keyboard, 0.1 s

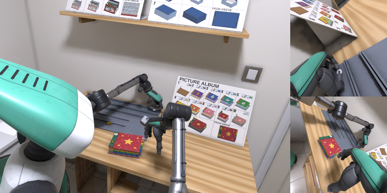R 71 511 615, 0 100 -2, -38 2 92, 86, tips 16 -4 124, 24 97 126, 6 97 125, -10 41 66, -21 39 60. L 110 658 1107, -1 100 1, -98 -1 21, 4, tips 18 -33 106, 19 -60 108, 6 -43 69, -10 -40 61, -22 -40 56. Base. Camera 679, 3 45 89, 100 -8 0

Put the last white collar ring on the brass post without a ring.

R> x1 L> d1 r1 x4
